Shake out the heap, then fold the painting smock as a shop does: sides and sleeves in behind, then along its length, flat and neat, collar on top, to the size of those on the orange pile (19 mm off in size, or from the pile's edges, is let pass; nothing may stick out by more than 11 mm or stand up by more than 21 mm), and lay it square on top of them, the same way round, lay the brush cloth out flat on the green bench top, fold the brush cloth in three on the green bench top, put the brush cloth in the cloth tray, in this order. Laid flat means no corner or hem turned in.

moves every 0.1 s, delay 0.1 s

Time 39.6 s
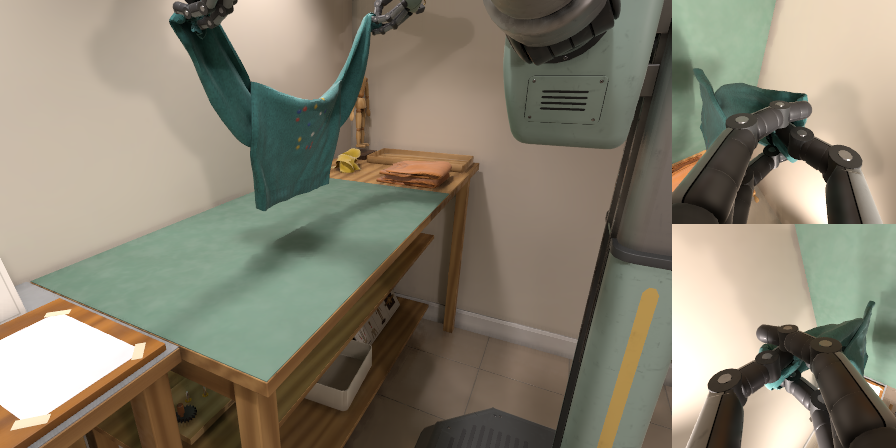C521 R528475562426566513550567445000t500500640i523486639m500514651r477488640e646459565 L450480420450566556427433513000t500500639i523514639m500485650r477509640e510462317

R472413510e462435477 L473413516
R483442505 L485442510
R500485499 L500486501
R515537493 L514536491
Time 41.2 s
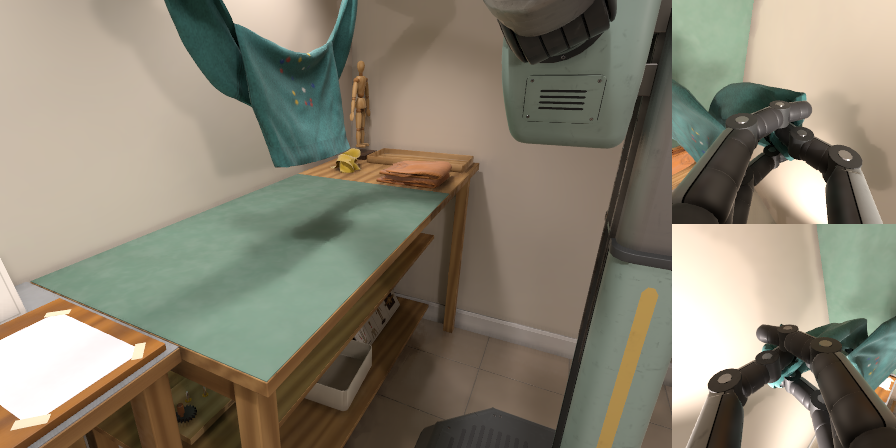C521 R520452566426566513550567445000t500500640i523486639m500513651r477487640e637445562 L442455424450567555426434513000t500500639i523514639m500485650r477510640e508448326

R514542491 L515541494
R502508499 L501508500
R490488507 L489489506
R486483510 L485484508500500499500e496481512
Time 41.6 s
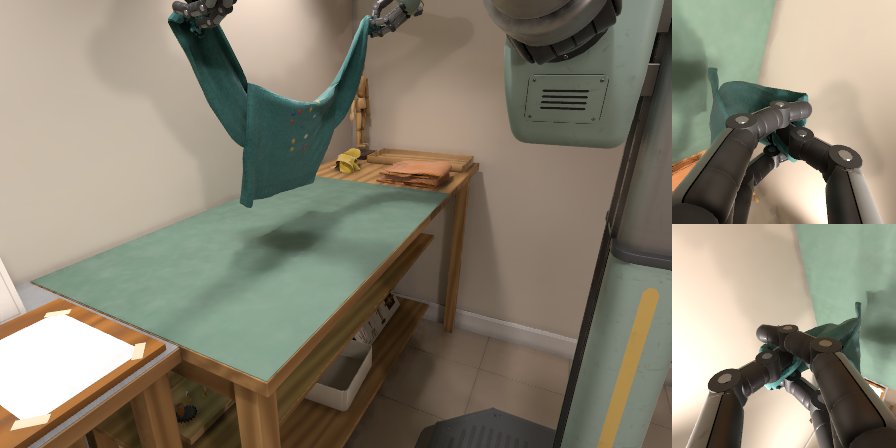C521 R527477562426566513550567445000t500500640i523486639m500513651r477487640e645459565 L449480420450566556426433513000t500500639i523514639m500485650r477510640e509462318

R492488506 L491489505
hold
hold
hold
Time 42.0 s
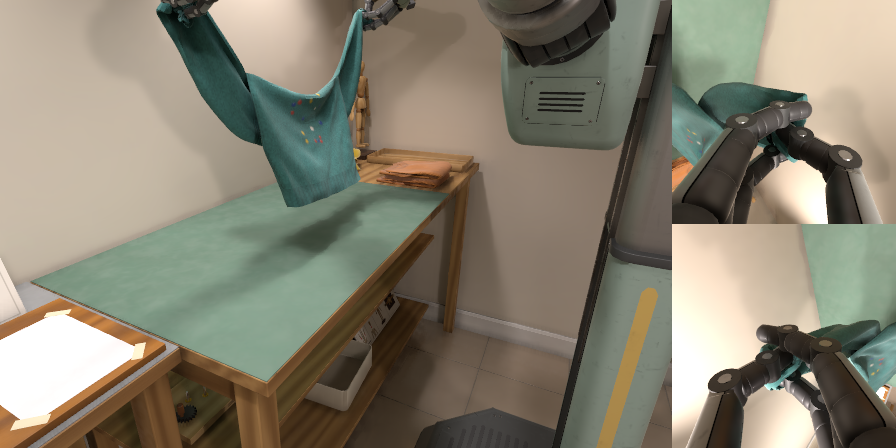C521 R522473565426566513550567445000t500501640i523486639m500514651r477487640e642455565 L445476423451567555426434513000t500500639i523514639m500485650r477510640e508457321

hold
hold
R500500501 L499500500
L499500500
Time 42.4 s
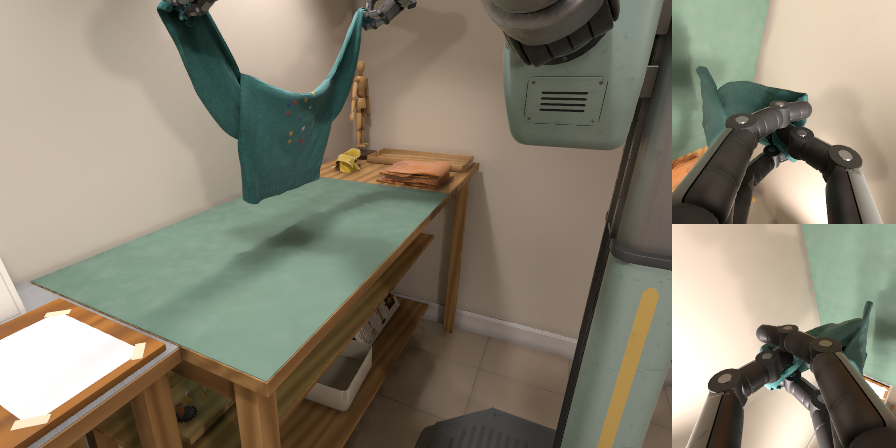C521 R523472565426566513550567445000t500501640i523486639m500514651r477487640e642455565 L445476423450567556426434513000t500500639i523514639m500485650r477510640e508457321

hold
R502499499 L502499499
hold
hold
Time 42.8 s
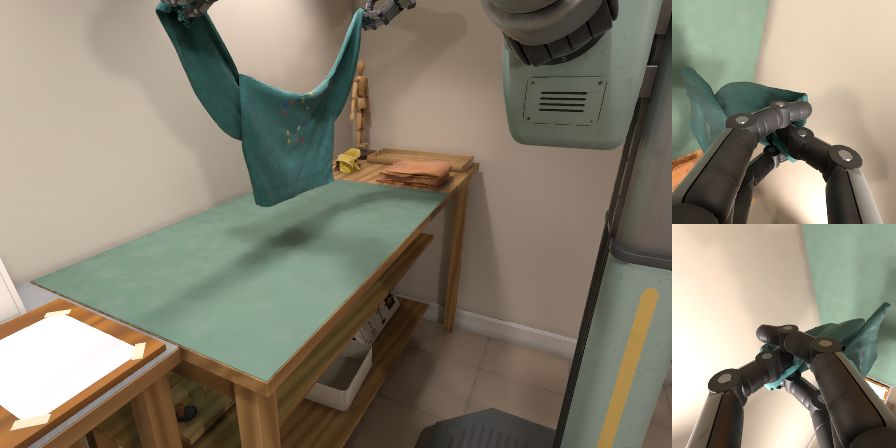C521 R523472565426566513550567445000t500501640i523486639m500514651r477487640e642455565 L445476423450567556426434513000t500500639i523514639m500485650r477510640e508457321

hold
hold
hold
hold
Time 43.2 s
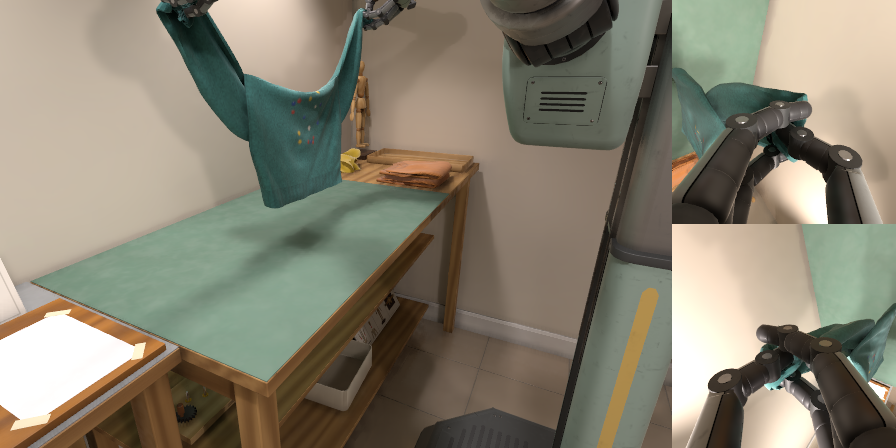C521 R523473565426566513550567445000t500501640i523486639m500514651r477487640e642455565 L445476423450567556426434513000t500500639i523514639m500485650r477510640e508457321

hold
R486503509502500500500 L485505508500500502500
R470508518504500501500e481489501 L469511517499499504500
R462513521504501501500 L461515521498499504500
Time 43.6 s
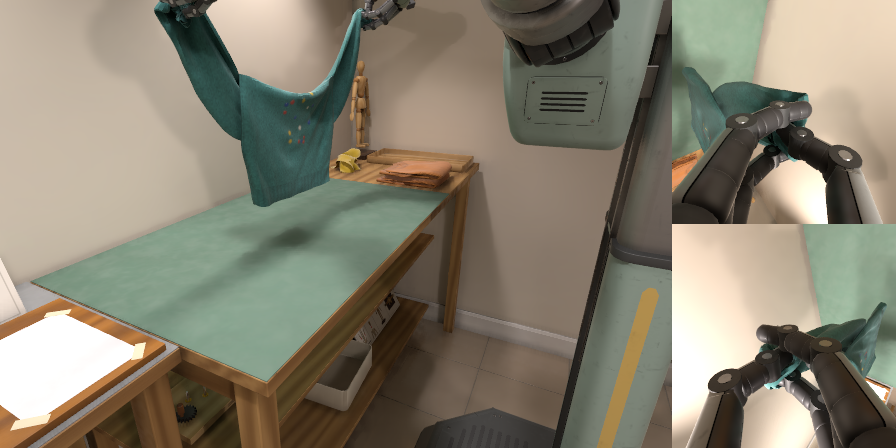C521 R521473566426566514550567446000t500501640i523486639m500514651r477487640e640454565 L442477424450566556427433513000t500500639i523514639m500485650r477510640e507456322

R463513521504501502500 L462514520499499505500
R466511521505501502500 L465513518500499505500
R469509520505501502500 L467511516499499505500
R468510519505501502500e473494499 L467510516499499505500e486493524
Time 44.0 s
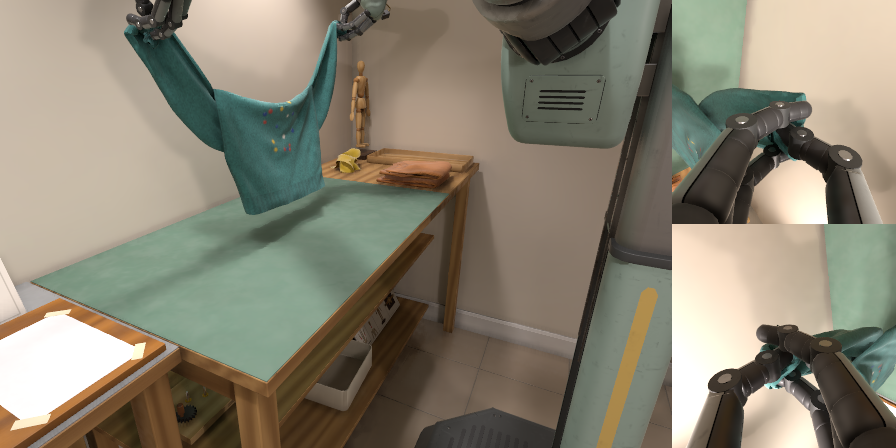C521 R503479577426564519549571450000t500501640i523486639m500514651r477487640e629450565 L425484434445564553431429514000t500500639i523514639m500485650r477510640e500453331

R466513520505501502500 L466512518499499505500
R465512521505501502500 L465511520499499505500
R465512521504501502500 L465511520499499505500
R465512520504501502500 L465512520499499506500
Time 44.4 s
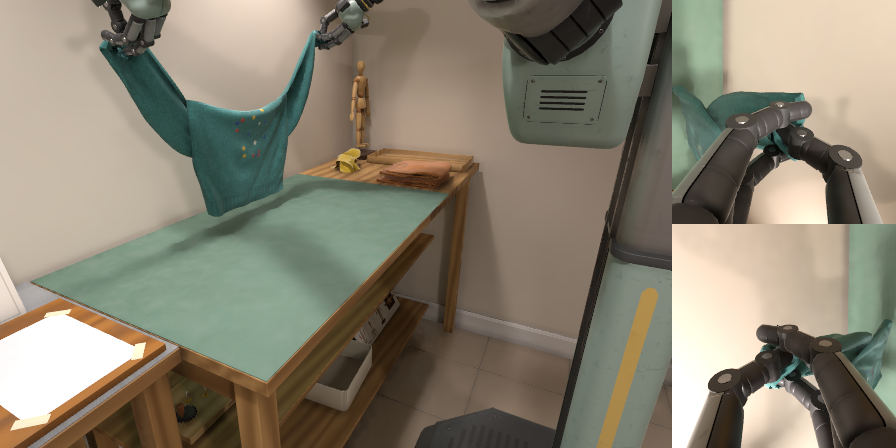C521 R490484585425562523547575454000t500501640i523486639m500514651r477487640e617448565 L411489441441562551434426515000t500500639i523514639m500485650r477510640e494451343

R465512519505501503500e465502495 L466513520500499505500
R466511519505501503500 L466512519500499505500e486503535
R470511517504501502500 L469512516499499505500
R488513507503501501500 L487513507
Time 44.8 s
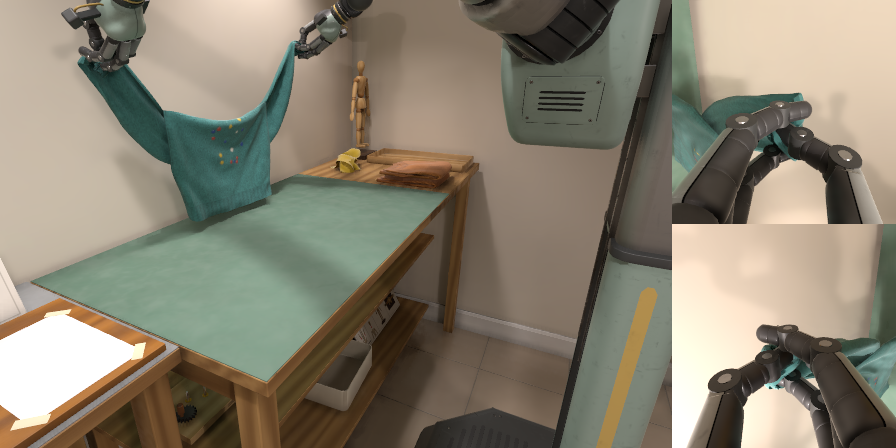C521 R472490595424558529544579459000t500501640i523486639m500514651r477487640e602449563 L393496451436558549440421515000t500500639i523514639m500485650r477510640e487452357

R507515497 L506515496
R517515492 L515514490
R517515490 L516514490
R514518491 L515518491
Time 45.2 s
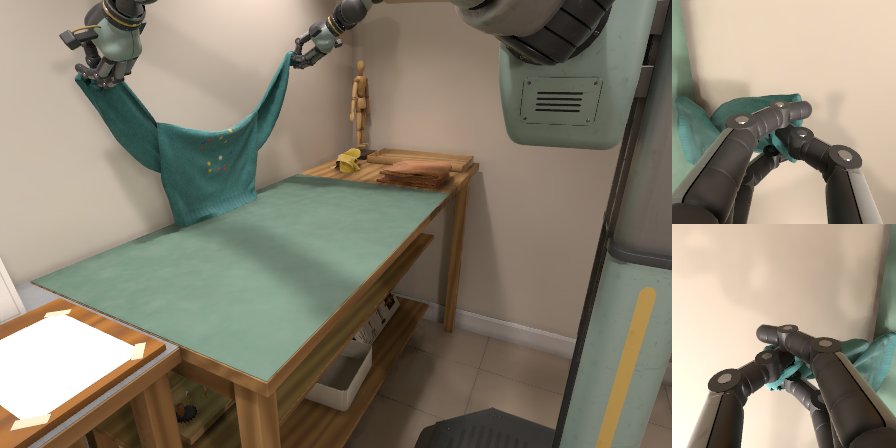C521 R471497596424557531544581460000t500501640i523486639m500514651r477487640e602453564 L391503452434557549442420515000t500500639i523514639m500485650r477510640e486455357

R513520493 L513520492
R517521493498499497500 L515520491499500498500
R521521491497499495500 L520519488497501495500
R523519489497499494500e508500502 L523518487496502494500
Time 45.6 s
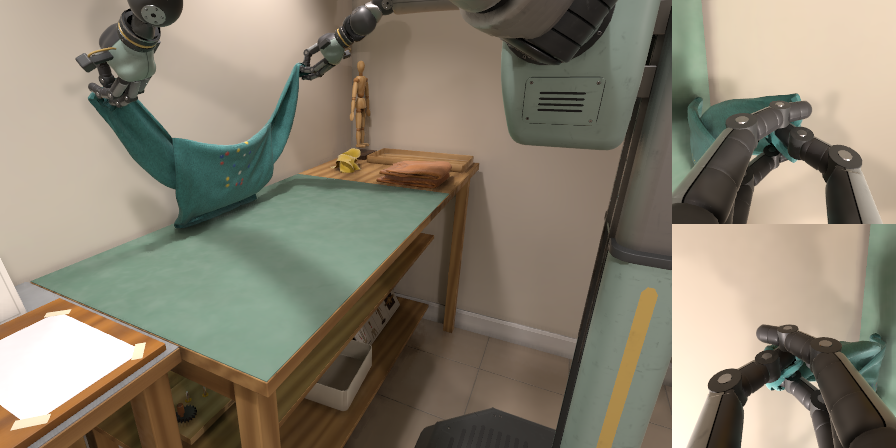C521 R477506593424558530545580460000t500501640i523486639m500514651r477487640e607456567 L398511448434558548441421516000t500500639i523514639m500485650r477510640e487458350

R524519488496499493500 L523518487496502493500
R523520488496498493500 L522519488497501493500
R522522489496498493500 L521521488497501493500
R521521489496499494500e506512504 L521521489496502493500e500509494
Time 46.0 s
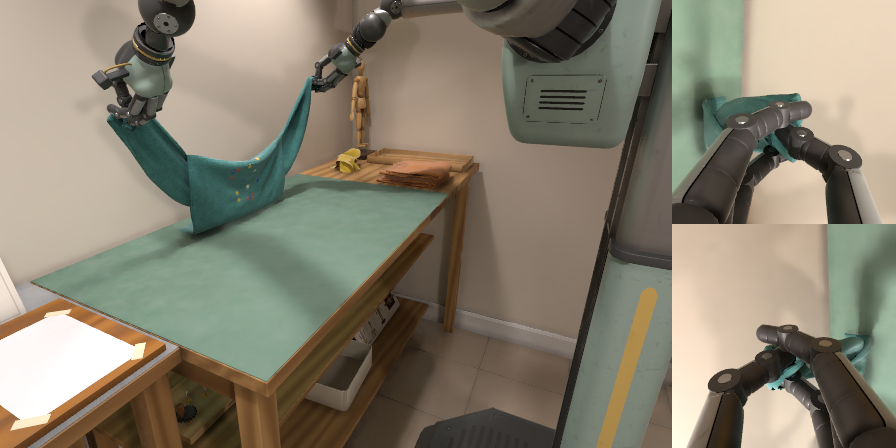C521 R487516588430567525553573457000t500501640i523486639m500514651r477487640e613457568 L407520442442567546434428521000t500500639i523514639m500485650r477510640e489460345

R522521489496499494500 L521521488496501493500
R522521489497498493500 L521520488496501494500
R523520488497498493500 L522520487496502494500
R523520488496499493500 L522521487497502493500
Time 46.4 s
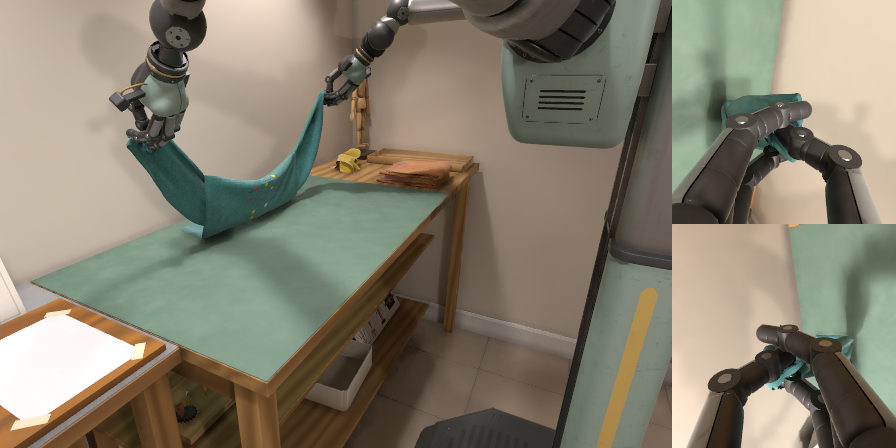C521 R496526583436574520561565454000t500501640i523486639m500514651r477487640e617461570 L416530437450575543428436527000t500500639i523514639m500485650r477510640e490463342

R523521489496499493500 L521520487497501493500
R522522489496499493500t500516490 L521519487496501493500
R521522490496499494500 L521518487496501493500
R522522489496498494500 L522519487496501493500
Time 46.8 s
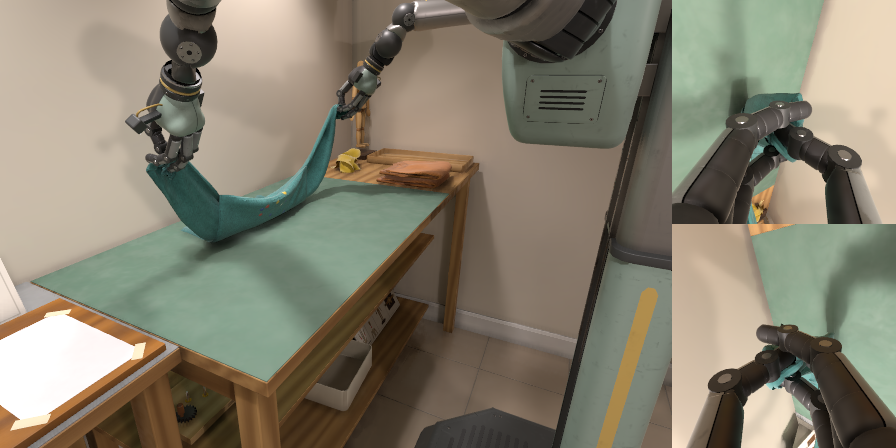C521 R506536578444582515568555452000t500501640i523486639m500514651r477487640e620464570 L426539431459582540422445531000t500500639i523514639m500485650r477510640e491465338

R522521488497498493500 L522519487497502494500
R521520488497499493500t500516489 L522519488497502494500
R521521488496499493500e501509502 L522520488496501493500
R522522488496499493500 L522521488496501493500e499509499
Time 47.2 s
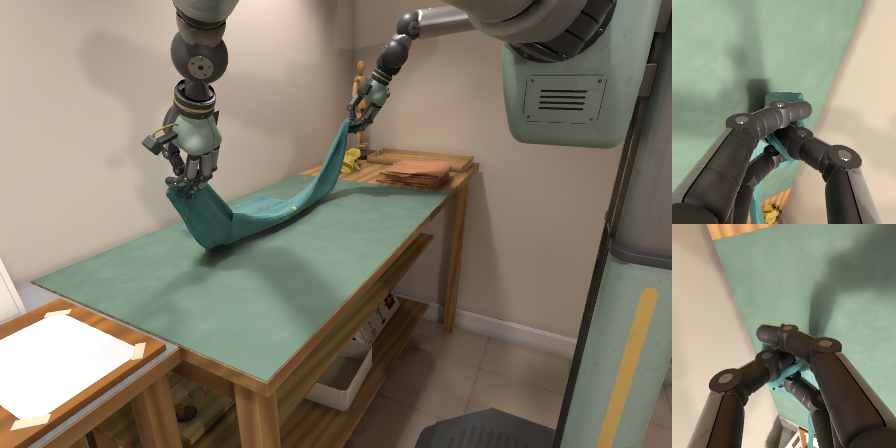C521 R516545573452587509574546451000t500502640i523486639m500514651r477487640e623467571 L435548426468587536418455536000t500500639i523514639m500485650r477510640e492468335

R522521489496499494500 L521521489496501493500
R522520489496498494500 L521521488496502493500
R523521488497498493500 L521520488497502494500
R522522489497499493500 L521520488497501494500
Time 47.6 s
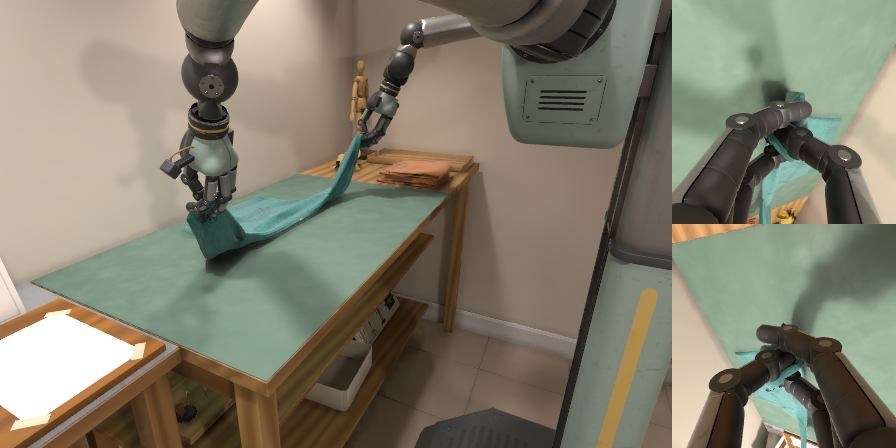C521 R525555568461592502579535450000t500502640i523486639m500514651r477487640e625471571 L444558421478592531415466540000t500499639i523514639m500485650r477510640e492471334

R519519490496499494500 L519518489497501494500
R512512493497499496500 L512512493497501496500
hold
hold
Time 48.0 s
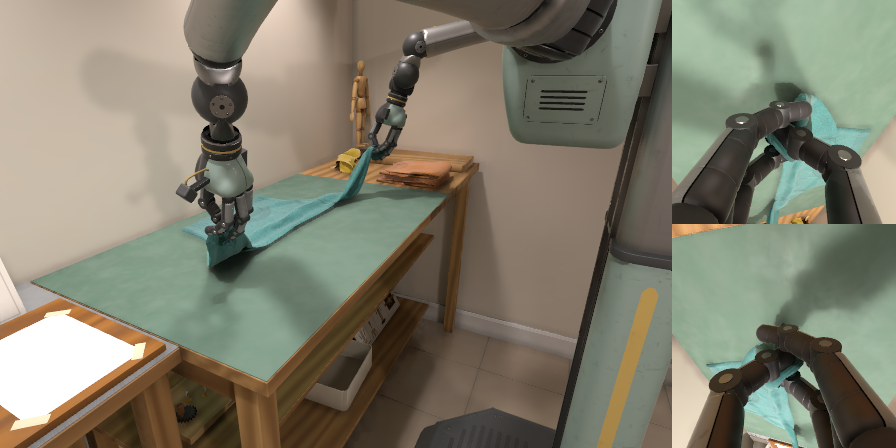C521 R533564563469595498582526450000t500502640i523486639m500514651r477487640e626473572 L452566416486595527413475543000t500499639i523514639m500485650r477510640e493474333

L501499499
Lr500501500
hold
hold
R501498499 L501498499
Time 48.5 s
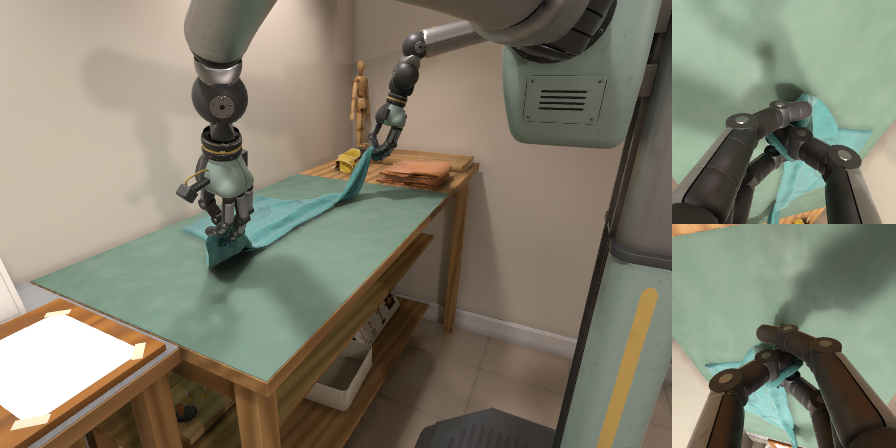C521 R533564563469595497583525450000t500502640i523486639m500514651r477487640e625473572 L452566416486595527413475543000t500499639i523514639m500485650r477510640e493474333

hold
hold
hold
L501499500
R505500498501500499500 L505500498
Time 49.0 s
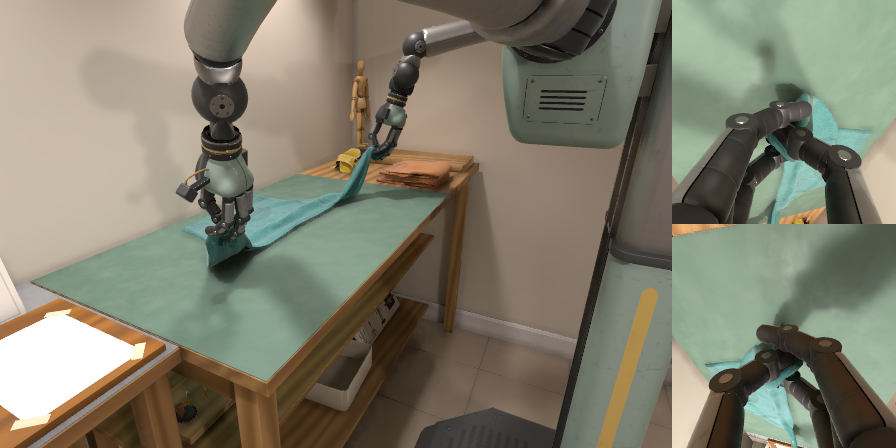C521 R533563563469595497583526450000t500502640i523486639m500514651r477487640e626473572 L452565416486595527413475543000t500499639i523514639m500485650r477511640e493474333

R512502495501500498500 L511502494498500499500
R516503493501500497500 L515503490496500499500
R518503492501500496500 L517503489496500499500
R518503493501499496500 L517503490497501499500
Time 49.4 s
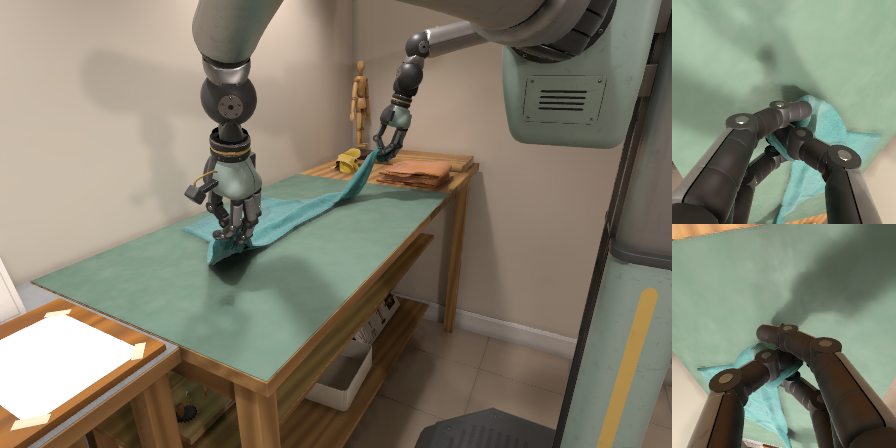C521 R538565561473596499584523450000t500502640i523486639m500514651r477487640e627473572 L457567413487596523413477544000t500499639i523514639m500485650r477511640e493474332

R517504492501499496500 L517503490496501499500
R517504491501500496500t500516490 L516503490496500499500
R518504492501500496500 L516504490496500498500
R514508496502499496500 L511508491496500498500
